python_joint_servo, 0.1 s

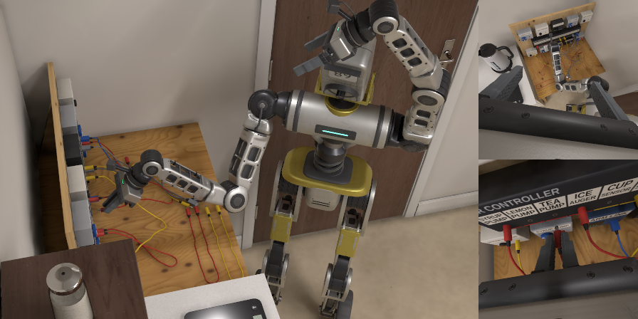R joints 36 6 54 107 -26 -87 -9, 383 -611 156, 32 -58 -74, -87 -49 0, 12. L joints 155 1 -85 37 -22 93 -25, 273 -103 735, 4 -75 -67, -99 6 -12, 110. Torso joints 473. Base. Camera 1516 1 1646, -69 -14 -71, -24 97 5
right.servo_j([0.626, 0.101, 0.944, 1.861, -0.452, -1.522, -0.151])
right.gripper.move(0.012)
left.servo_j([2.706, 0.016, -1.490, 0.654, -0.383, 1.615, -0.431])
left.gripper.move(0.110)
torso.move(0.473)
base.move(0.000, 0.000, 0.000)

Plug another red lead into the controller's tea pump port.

right.servo_j([0.636, 0.114, 0.944, 1.840, -0.456, -1.526, -0.151])
right.gripper.move(0.000)
